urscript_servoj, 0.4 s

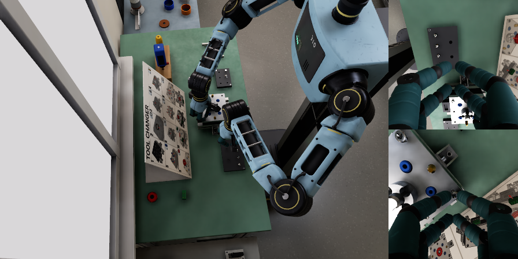R joints 46 16 -77 78 52 -77 9, 433 -16 935, -1 8 -100, 63 77 6, 6, tips 19 -10 131, 19 13 131, -19 6 131, -19 -7 131. L joints 56 50 -85 124 -121 85 71, 340 147 1033, 0 0 -100, 100 -7 0, 3, tips 19 10 131, 19 -10 131, -19 -9 131, -19 10 131. Torso joints 919. Base. Camera 482 577 2106, -1 -41 -91, -100 8 -2
servoj([0.7989, 0.2736, -1.3410, 1.3614, 0.8996, -1.3425, 0.1657]) # right
rq_move(240) # right
set_thumb([0.019, -0.010, 0.131]) # right
set_index([0.019, 0.013, 0.131]) # right
set_middle([-0.019, 0.006, 0.131]) # right
set_ring([-0.019, -0.007, 0.131]) # right
servoj([0.9713, 0.8796, -1.4866, 2.1722, -2.1045, 1.4784, 1.2362]) # left
rq_move(247) # left
set_thumb([0.019, 0.010, 0.131]) # left
set_index([0.019, -0.010, 0.131]) # left
set_middle([-0.019, -0.009, 0.131]) # left
set_ring([-0.019, 0.010, 0.131]) # left
set_torso([0.919])
set_base([0.000, 0.000, 0.0000])

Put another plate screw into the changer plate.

rq_move(247) # right
set_index([0.019, 0.012, 0.131]) # right
set_thumb([0.019, 0.010, 0.130]) # left
set_index([0.019, -0.009, 0.131]) # left
